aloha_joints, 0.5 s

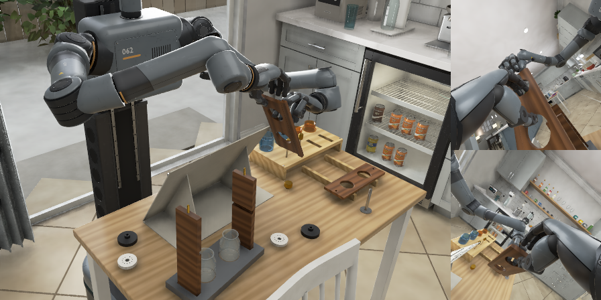R joints 75 45 -49 96 126 -53 -40, 535 106 467, -5 50 -87, -10 86 50, 25, tips 17 27 123, 25 68 124, 6 69 124, -15 71 121. L joints 17 45 3 97 137 -73 -68, 534 171 372, 10 -86 -50, -6 50 -87, 53, tips 17 -12 124, 27 -81 125, 6 -82 124, -14 -43 56. Torso joints 684. Base. Camera 1259 -703 937, -64 58 -51, 66 75 3
[0.295, 0.783, 0.045, 1.693, 2.399, -1.277, -1.193, 0.55, 0.017, -0.012, 0.124, 0.027, -0.081, 0.125, 0.006, -0.082, 0.124, -0.014, -0.043, 0.056, 1.315, 0.789, -0.858, 1.670, 2.200, -0.922, -0.706, 0.27, 0.017, 0.027, 0.123, 0.025, 0.068, 0.124, 0.006, 0.069, 0.124, -0.015, 0.071, 0.121, 0.684, 0.000, 0.000, 0.000]

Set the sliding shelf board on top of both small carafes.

[0.295, 0.784, 0.045, 1.694, 2.399, -1.277, -1.193, 0.39, 0.017, -0.028, 0.122, 0.027, -0.074, 0.125, 0.006, -0.074, 0.123, -0.013, -0.042, 0.057, 1.302, 0.769, -0.877, 1.672, 2.178, -0.899, -0.703, 0.32, 0.017, 0.023, 0.124, 0.026, 0.070, 0.125, 0.006, 0.070, 0.125, -0.015, 0.070, 0.121, 0.684, 0.000, 0.000, 0.000]
